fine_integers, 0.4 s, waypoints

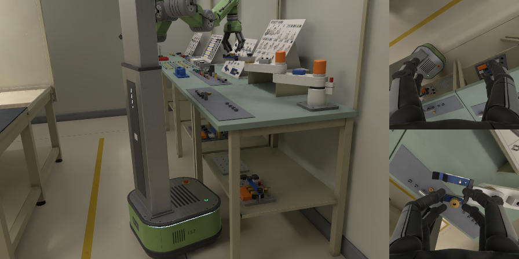R 406 -14 1035, 6 4 -100, 53 -85 0, 31, tips 18 -23 146, 18 24 146, -18 23 147, -18 -24 147. L 22 539 992, 0 0 -100, 68 73 0, 126, tips 18 74 147, 18 -74 147, -18 -74 147, -18 74 147. Base. Camera -643 -1604 1196, 42 85 -30, 89 -46 -4
40550,-1402,103524,-29965,-8591,-1141,3107,1824,-2320,14621,1842,2387,14627,-1842,2324,14678,-1842,-2356,14691,2171,53885,99197,11556,29163,-39,12610,1843,7396,14659,1842,-7408,14654,-1842,-7408,14654,-1842,7404,14655,0,0,0

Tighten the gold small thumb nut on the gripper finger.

40649,-1154,102068,-29330,-10264,-1288,3107,1824,-2323,14618,1842,2383,14621,-1842,2334,14672,-1842,-2365,14686,2161,53902,99196,11558,29171,-54,12610,1842,7400,14657,1842,-7409,14653,-1842,-7408,14653,-1842,7408,14653,2,10,1
